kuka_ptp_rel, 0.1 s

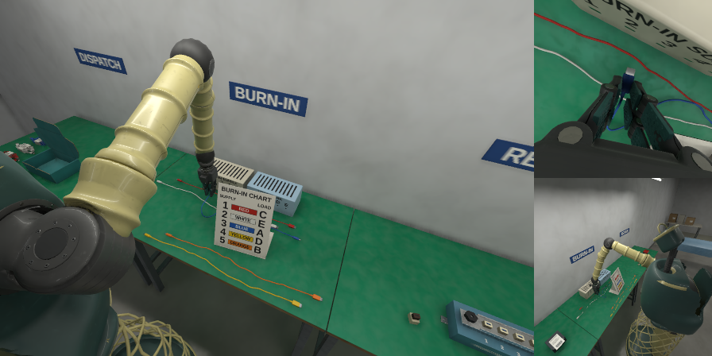R joints 113 6 9 96 -32 -20 39, 741 -198 74, 0 0 -100, -19 -98 0, 15. Torso joints 827. Base. Camera -126 -536 945, 76 4 -65, 10 -99 5

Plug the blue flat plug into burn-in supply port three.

PTP_REL {A1 -0.14, A2 0.36, A3 -0.28, A4 -0.20, A5 0.78, A6 0.04, A7 0.71}
GRIP(0.1)
